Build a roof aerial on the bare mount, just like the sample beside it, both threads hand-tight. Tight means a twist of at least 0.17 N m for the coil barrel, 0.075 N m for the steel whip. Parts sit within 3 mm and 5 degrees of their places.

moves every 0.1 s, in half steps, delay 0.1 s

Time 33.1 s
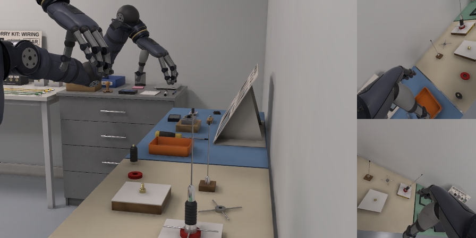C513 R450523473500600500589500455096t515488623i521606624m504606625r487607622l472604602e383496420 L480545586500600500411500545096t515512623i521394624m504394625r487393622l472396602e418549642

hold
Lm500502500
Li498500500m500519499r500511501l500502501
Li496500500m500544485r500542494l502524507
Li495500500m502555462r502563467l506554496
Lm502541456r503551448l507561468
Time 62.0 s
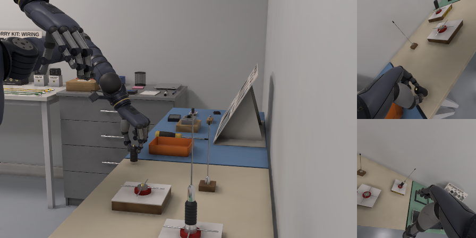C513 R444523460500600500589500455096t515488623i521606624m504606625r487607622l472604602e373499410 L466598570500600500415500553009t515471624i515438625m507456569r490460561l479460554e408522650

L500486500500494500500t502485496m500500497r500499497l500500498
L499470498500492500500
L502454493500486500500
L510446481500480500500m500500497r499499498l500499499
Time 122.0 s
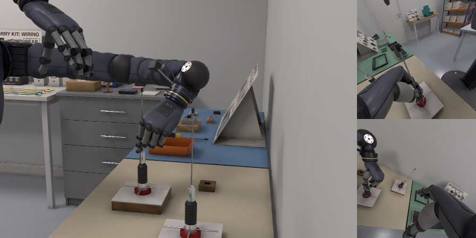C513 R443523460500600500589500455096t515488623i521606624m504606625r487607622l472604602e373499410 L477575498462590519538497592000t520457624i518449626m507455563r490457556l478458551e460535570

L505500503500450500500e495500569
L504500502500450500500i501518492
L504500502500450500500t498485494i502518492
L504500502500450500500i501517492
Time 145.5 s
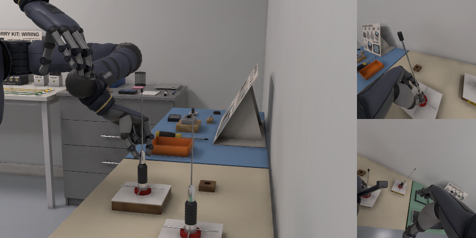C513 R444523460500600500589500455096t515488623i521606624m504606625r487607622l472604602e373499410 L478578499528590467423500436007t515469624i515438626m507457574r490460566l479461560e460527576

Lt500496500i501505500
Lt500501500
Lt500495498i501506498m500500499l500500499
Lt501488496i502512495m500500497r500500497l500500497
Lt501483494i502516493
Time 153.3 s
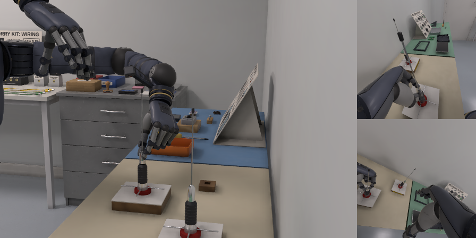C513 R444523460500600500589500455096t515488623i521606624m504606625r487607622l472604602e373499410 L479578498459590484462499592002t516466624i516442625m506455563r490458556l478458551e455533602

L500502490498596501500
L498500491500600500500
L496500493500588500500
L495500494502566499500e502486392
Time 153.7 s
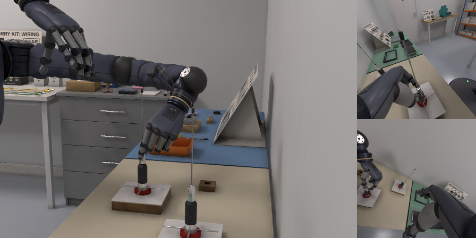C513 R444523460500600500589500455096t515488623i521606624m504606625r487607622l472604602e373498410 L479578497458590513530501595003t516466624i516442625m506455563r490458556l478458551e460538578

L497500497502538499500t500484495r500499500e498486434
hold
hold
hold
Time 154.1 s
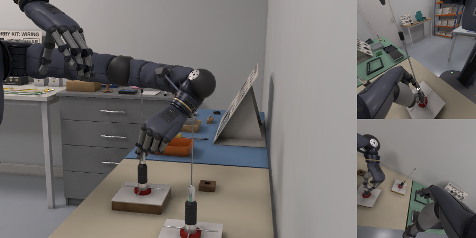C513 R444523460500600500589500455096t515488623i521606624m504606625r487607622l472604602e373498410 L479578497462590522552501586003t516466624i516442625m506455563r490457556l478458551e459536563

L500500500502490499500t500487496i502512496
L500500503502476499500t500496499i501504499
L501500504500452500500t500501500i500499500
L502502506500430500500t501502500i500498500e495506613
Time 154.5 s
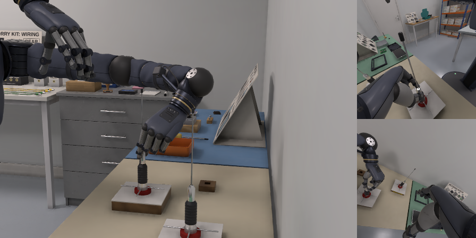C513 R444523459500600500589500455096t515488623i521606624m504606625r487607622l472604602e373498410 L479578497460590518540500591004t515467624i516442625m506455563r490457556l478458551e460536567

L502502509500408500500t501503500i499496500
L500500510500396500500t500503500i499496500
L498498510499406498500t500503500e472470614
L495496507499422498500t500501500i500497500m500500502r500500503l500500502e477456579
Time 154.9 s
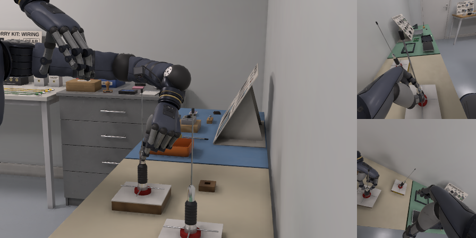C513 R444523460500600500589500455096t515488623i521606624m504606625r487607622l472604602e373499410 L479578498457590489474499596010t516471625i515438625m506455563r490457556l478458551e457537593

L497498505500432500500i500498500m500501507r500502506l501502505
L497500503500436500500m500501505r500501504l500501503
L497500503500438500500m500501507r500502505l501502505
L495500504498440501500m500500505r500501504e493470514
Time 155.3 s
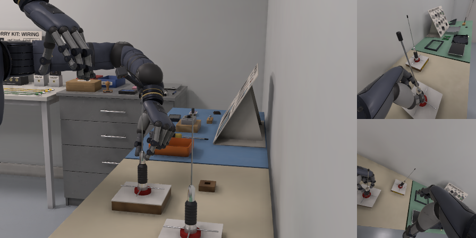C513 R444523459500600500589500455096t515488623i521606624m504606625r487607622l472604602e373499410 L479578498469590470430499572011t516472625i515435626m507456568r490458561l478459555e453528606

L495500504498442501500m500500505r500502503
L496500501500436500500t499500500r500500502l500500502
L496500501502426499500r500500502
L497498500502418499500l500500501
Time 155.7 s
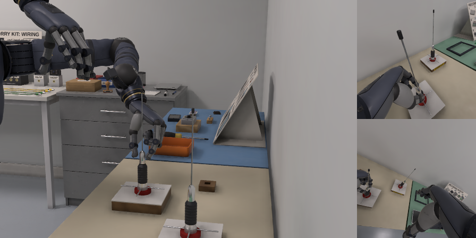C513 R444523460500600500589500455096t515488623i521606624m504606625r487607622l472604602e373498410 L478578499485590459406499533011t515472625i515435626m507457573r490460565l479461559e453525608

L494500499500408500500m500500501e530504423
L493500498500394500500
L492500496502398499500e529504375
L492500494503416500500e518506384
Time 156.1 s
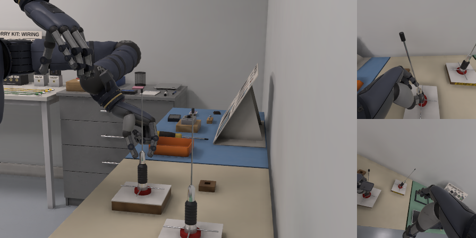C513 R444523460500600500589500455096t515488623i521606624m504606625r487607622l472604602e373498410 L478578499515590458407499464011t515472625i515435626m507457574r490460566l478461559e458527592

L495498497503446500500e508506426
L496500501503476500500
hold
hold
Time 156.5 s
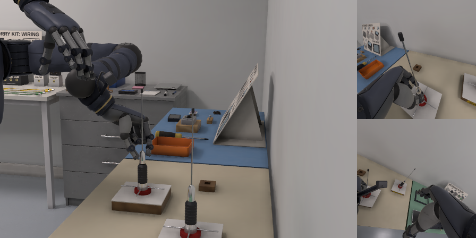C513 R444523459500600500589500455096t515488623i521606624m504606625r487607622l472604602e373498410 L478578499528590466424500435011t515472625i515435626m507457574r490460566l478461559e460528576

Lt500499500i500501500
Lt500494500i500505500
hold
Lt500495500i500506500
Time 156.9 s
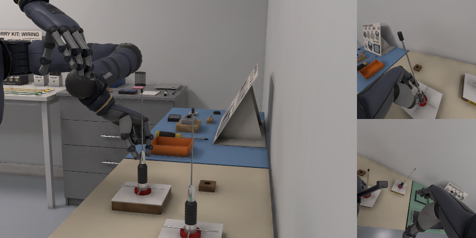C513 R444523459500600500589500455096t515488623i521606624m504606625r487607622l472604602e373498410 L478578499528590467424500436007t515469625i515438626m507457574r490460566l478461559e460528576

Lt500495500i501506500
Lt501496499i501504499
Lt501489496i502510496m500500498r500500498l501500498
Lt502483493i503516493m500500497r500500497
Lt502483493i503517493m500500497l501500497
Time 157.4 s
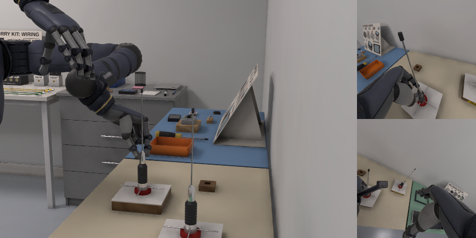C513 R444523460500600500589500455096t515488623i521606624m504606625r487607622l472604602e373498410 L477578499528590467424500436003t515466625i516441626m507456574r490460566l479461559e460528576

L501498502500514500500t502483494m500500497r500500497
L504498502500536500500m500500497r500500497l501500498
L507498502498564501500m500500497l500500498e489488584
L510500502498588501500m500500497r500500497l500500498
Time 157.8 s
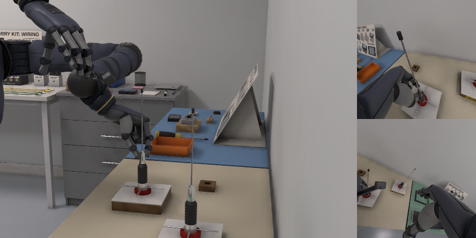C513 R444523459500600500589500455096t515488623i521606624m504606625r487607622l472604602e373498410 L478578499523590464416500446001t515465624i517441625m507456570r490460562l479461556e460527580

L510500502497600500500
Re498500501 L508500501500604500500m500500497r500499497l500499498e466492601
L507500496500594500500e472478570
L505500496497576500500m500500497r500499498l500499498e482480538
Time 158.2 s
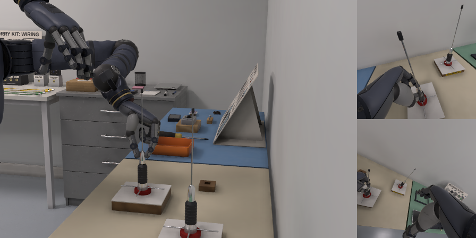C513 R444523460500600500589500455096t515488623i521606624m504606625r487607622l472604602e373498410 L478578499494590458401499513002t515465624i517442625m507456567r490460559l479460554e455526603

L505500496497564500500
L505500496498560501500
L505500496500558500500t503483494m500499498r500499499l500499499
L503500495499558498500e508528485
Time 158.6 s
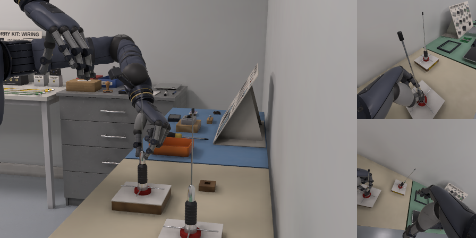C513 R444523460500600500589500455096t515488623i521606624m504606625r487607622l472604602e373498410 L479578499473590466420499560002t515465624i517442625m507456564r490459557l478459552e453523607

Re504506499 L503500495499558498500e511550478
L502500493500562500500r499499499e515566462
L504500492500578500500e522564432
L501500492498592501500
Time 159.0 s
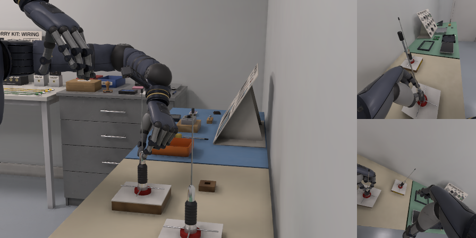C513 R444523460500600500589500455096t515488623i521606624m504606625r487607622l472604602e373499410 L479578498461590480453499588002t516466624i517442625m507455562r490458556l478458551e455532602

L500500490498602501500
L497500490501604502500
L495500491501588502500
L495500494500566500500
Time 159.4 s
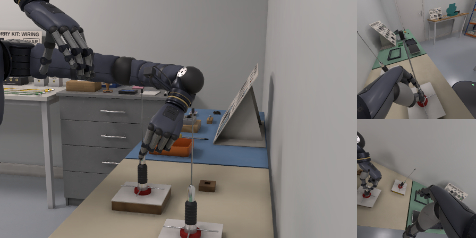C513 R444523460500600500589500455096t515488623i521606624m504606625r487607622l472604602e373499410 L479578498457590510523500597002t517466624i517442625m507455562r490457556l478458551e460538577

L495498497502538499500
hold
hold
hold
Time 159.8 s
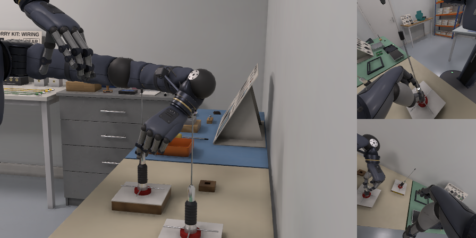C513 R444523460500600500589500455096t515488623i521606624m504606625r487607622l472604602e373499410 L479578497462590522551501586003t517466624i517442625m507455562r490457556l478458551e459537563

L498500501503492500500t501486496i501511496
L500500503500478500500t500495499i500504499e505498537
L501500504500454500500t500501500i500499500
L501500507502428499500t500502500i500498500
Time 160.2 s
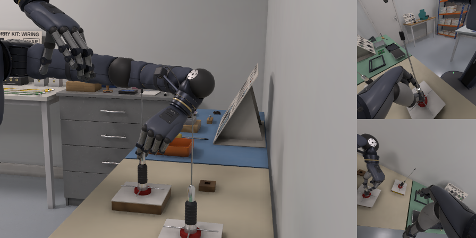C513 R444523459500600500589500455096t515488623i521606624m504606625r487607622l472604602e373499410 L479578497460590520545500589003t516467625i517442625m507455562r490457556l478458551e460537566

L502502509500408500500t501503500i500496500
L500500510500396500500e476488640
L498498510500406500500e472468617
L495498507499422498500t499501500i499498500m500501504r500500503l501502502e475464583
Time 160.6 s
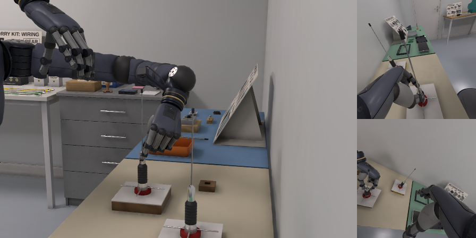C513 R444523460500600500589500455096t515488623i521606624m504606625r487607622l472604602e373499410 L479579498456590494483498598008t516470625i517438625m507455562r490457556l478458551e458537593

L495500504499430498500i499498500m500501506r500501504l501503503
L498500504500434500500r500502507l500502505
L498498504498438501500i499499500m500500504l500501504e489468522
L495500504500440500500r500500504
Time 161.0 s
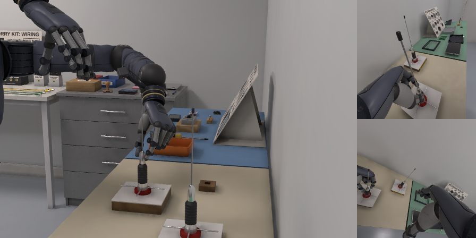C513 R444523460500600500589500455096t515488623i521606624m504606625r487607622l472604602e373499410 L479578498467590472434499575010t516471625i516436625m507456567r490459560l478461554e453530606

L494500502500440500500m499500502r500500502l501500502
L494500502500434500500m499500502r500500502l501500502
L496500501500426500500m500500502
L496498501500418500500m500500502r500500502l500500502e522504451
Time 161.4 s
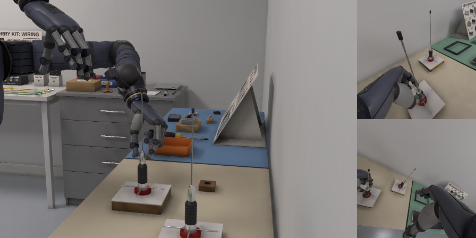C513 R444523460500600500589500455096t515488623i521606624m504606625r487607622l472604602e373499410 L478578499483590460408499538010t516471625i515435625m506457570r490459564l479461558e453527608

L494498499500406500500m500500502
L493500498502392499500m500500502e537502381
L492500496502400499500m500500502
L493500495503420500500m500500502
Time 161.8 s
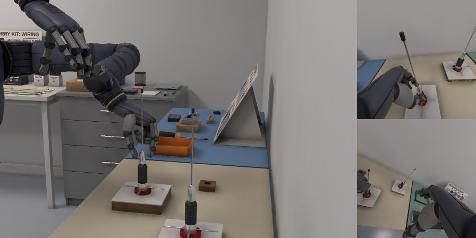C513 R444523460500600500589500455096t515488623i521606624m504606625r487607622l472604602e373499410 L478578499512590457404499471010t516471625i515435625m506457572r490459566l478461560e458529591

L496502498503450500500
L497500500503478500500
hold
hold
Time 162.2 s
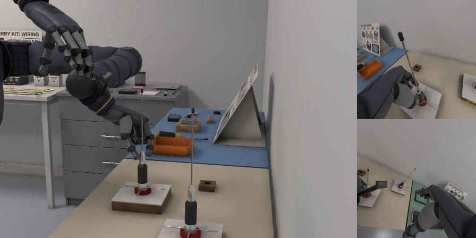C513 R444523459500600500589500455096t515488623i521606624m504606625r487607622l472604602e373499410 L478578498528590466423500436010t516471625i515435625m506457574r490459566l478461560e460530576

L500502500t499497500i500501500
Lt499494500i500504501
hold
Lt500494500i501506500
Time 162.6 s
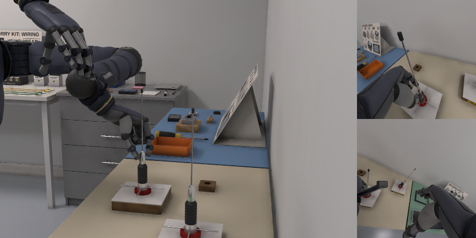C513 R444523460500600500589500455096t515488623i521606624m504606625r487607622l472604602e373499410 L478578499528590467423500436007t515469625i515436626m506457574r490459566l478461560e460531576

Lt500499499i501508499
Lt500500499
Lt501492498i501507498r500500499l501500499
Lt501484495i502512495m500500497r500500497l501499498
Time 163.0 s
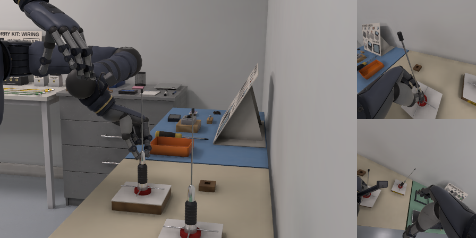C513 R444523460500600500589500455096t515488623i521606624m504606625r487607622l472604602e373499410 L478578499528590467423500436004t515468625i516441626m506457574r490459566l478461560e460531576

Lt502478493i503517493l501500497
L500500500500516500500t502480493m500500497r500500497l501500497e499490521
L503498503500538500500m500500497r500500497l501500497
L505500503498566501500t502482494m500500497r500500497
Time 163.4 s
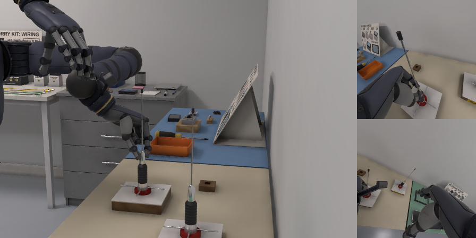C513 R444523459500600500589500455096t515488623i521606624m504606625r487607622l472604602e373499410 L478578498526590466421500439001t515465624i516441626m506457571r490459563l479461557e460530578

L508500504498590501500m500500497r500500497l500500498e478492614
L510500502500602500500m500500497r500500497l500500498e469492616
Re501500502 L508502501500604500500e467488598
Re500502500 L507502499498592501500m500500497r500499497l500499498e474482566
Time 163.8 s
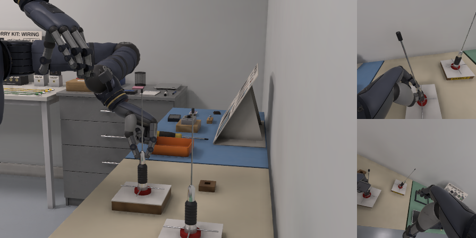C513 R444523460500600500589500455096t515488623i521606624m504606625r487607622l472604602e373499410 L478578499501590457400499496001t515465625i516442626m507456568r490460560l479461554e456528599

L506500498498574501500
L506500498498562501500m500500497
L505502496498560501500
L505500496497558500500m500499498r500499499l500499499
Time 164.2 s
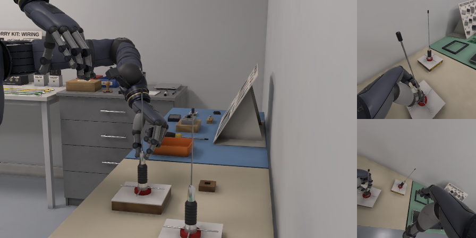C513 R444523460500600500589500455096t515488623i521606624m504606625r487607622l472604602e373499410 L478578498476590464415498552001t515465624i516441626m507456565r490459557l479460552e453525608

L505500496499558498500
L503500495500560500500e511546473
L503502495500566500500
L502502493498578501500
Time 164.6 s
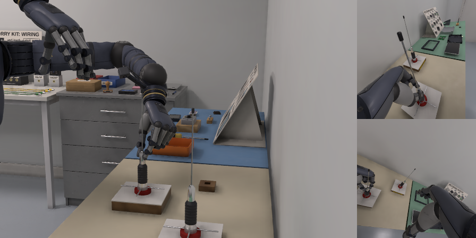C513 R444523460500600500589500455096t515488623i521606624m504606625r487607622l472604602e373499410 L479578498463590477445499583002t515466625i516442626m507455563r490458556l478459551e454530604

L501500492500588500500
L500502490500596500500
L500502490500600500500
L496500493500588500500
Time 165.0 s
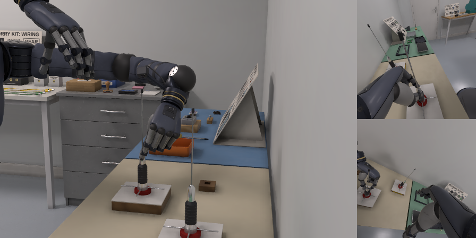C513 R444523460500600500589500455096t515488623i521606624m504606625r487607622l472604602e373499410 L479578498456590502504500600002t516466625i516442626m507455563r490458556l478459551e459537585

L495500494501568502500
L496500495501538502500
L499500498502514499500
hold
